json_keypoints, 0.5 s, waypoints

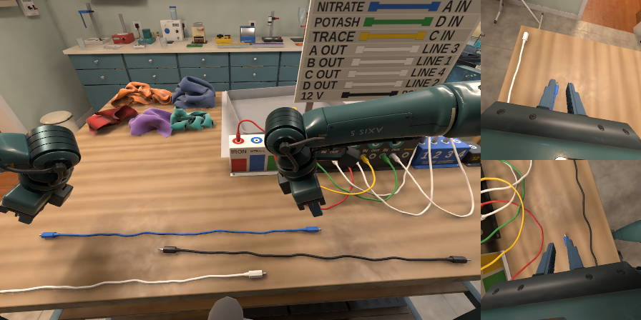R 402 -181 939, 1 -44 -90, -100 8 -5, 22. L 417 415 938, 3 64 -77, 100 -5 0, 22. Base. Camera 115 -5 1300, 78 -4 -62, -6 -100 0
{"right": {"points": [400.6, -128.7, 1046.6, 423.2, -183.0, 939.9, 380.9, -179.7, 937.7]}, "left": {"points": [414.3, 338.9, 1030.8, 438.5, 414.3, 938.3, 396.5, 416.3, 938.4]}, "base": [0.0, 0.0, 0.000]}

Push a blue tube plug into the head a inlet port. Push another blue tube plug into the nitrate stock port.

{"right": {"points": [396.5, -120.9, 1005.0, 416.7, -180.9, 900.9, 374.3, -180.2, 900.9]}, "left": {"points": [413.9, 338.8, 992.0, 437.6, 415.0, 899.9, 395.5, 416.5, 900.0]}}
